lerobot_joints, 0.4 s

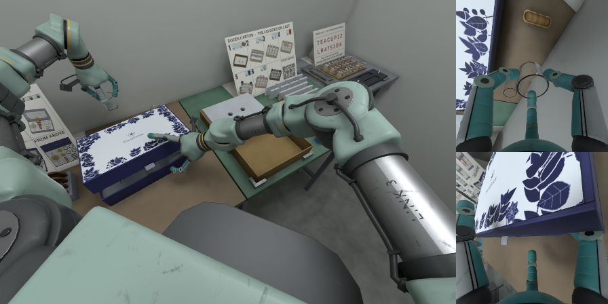R joints 93 -21 -129 74 -160 -10 85, 375 352 94, -15 79 -60, 10 -59 -80, 116, tips 0 -99 138, 40 28 147, -44 26 147. L joints 89 73 -86 61 -130 102 66, 468 687 174, 10 15 -98, -35 93 10, 45, tips 0 31 146, 27 -16 146, -26 -15 146. Torso joints 377. Base. Head 22 52. Camera 95 33 603, 56 22 -80, 37 -93 0
{"right_j1.pos": 93.2, "right_j2.pos": -21.3, "right_j3.pos": -129.1, "right_j4.pos": 74.4, "right_j5.pos": -160.0, "right_j6.pos": -10.4, "right_j7.pos": 85.2, "right_grip.pos": 82, "right_thumb_x.pos": 0.0, "right_thumb_y.pos": -98.6, "right_thumb_z.pos": 138.3, "right_index_x.pos": 39.5, "right_index_y.pos": 28.0, "right_index_z.pos": 146.7, "right_middle_x.pos": -44.1, "right_middle_y.pos": 25.7, "right_middle_z.pos": 146.8, "left_j1.pos": 88.9, "left_j2.pos": 73.2, "left_j3.pos": -86.2, "left_j4.pos": 60.6, "left_j5.pos": -130.3, "left_j6.pos": 101.7, "left_j7.pos": 66.2, "left_grip.pos": 32, "left_thumb_x.pos": 0.0, "left_thumb_y.pos": 30.6, "left_thumb_z.pos": 145.7, "left_index_x.pos": 26.9, "left_index_y.pos": -15.6, "left_index_z.pos": 145.9, "left_middle_x.pos": -25.9, "left_middle_y.pos": -15.2, "left_middle_z.pos": 146.1, "t1.pos": 376.7, "forward.pos": 0.0, "left.pos": 0.0, "turn_left.pos": 0.0, "pan.pos": 21.8, "tilt.pos": 52.4}

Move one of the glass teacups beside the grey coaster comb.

{"right_j1.pos": 93.3, "right_j2.pos": -21.4, "right_j3.pos": -129.2, "right_j4.pos": 74.2, "right_j5.pos": -159.9, "right_j6.pos": -10.8, "right_j7.pos": 85.3, "right_grip.pos": 82, "right_thumb_x.pos": 0.0, "right_thumb_y.pos": -99.1, "right_thumb_z.pos": 138.4, "right_index_x.pos": 39.7, "right_index_y.pos": 27.9, "right_index_z.pos": 146.4, "right_middle_x.pos": -43.8, "right_middle_y.pos": 25.6, "right_middle_z.pos": 146.8, "left_j1.pos": 95.6, "left_j2.pos": 86.1, "left_j3.pos": -85.6, "left_j4.pos": 85.0, "left_j5.pos": -136.6, "left_j6.pos": 114.8, "left_j7.pos": 68.0, "left_grip.pos": 21, "left_thumb_x.pos": 0.0, "left_thumb_y.pos": 23.1, "left_thumb_z.pos": 143.3, "left_index_x.pos": 17.0, "left_index_y.pos": -10.0, "left_index_z.pos": 142.5, "left_middle_x.pos": -16.0, "left_middle_y.pos": -9.7, "left_middle_z.pos": 142.6, "t1.pos": 376.7, "forward.pos": 0.0, "left.pos": 0.0, "turn_left.pos": 0.0, "pan.pos": 21.9, "tilt.pos": 52.4}
